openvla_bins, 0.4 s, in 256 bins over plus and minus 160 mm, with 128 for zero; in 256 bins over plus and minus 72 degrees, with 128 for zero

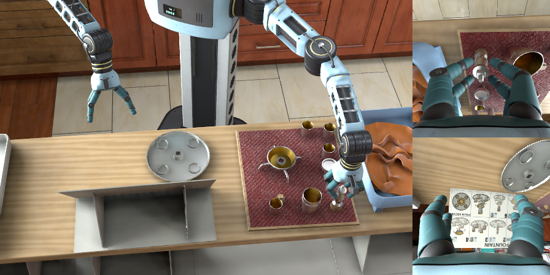R -289 -76 1750, 11 91 40, 97 -19 15, 112, tips 19 -66 131, 19 66 131, -19 66 131, -19 -66 131. L 401 155 1702, 0 63 78, -100 3 -3, 26, tips 19 22 130, 19 -21 130, -19 -21 130, -19 21 130. Base. Camera 1525, 0 -63 -78

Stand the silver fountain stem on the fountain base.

128 128 128 128 128 128 255 128 128 128 128 128 128 128 128 128 128 128 128 129 140 143 128 127 129 42 128 131 130 128 122 131 128 122 131 128 135 131 128 128 128
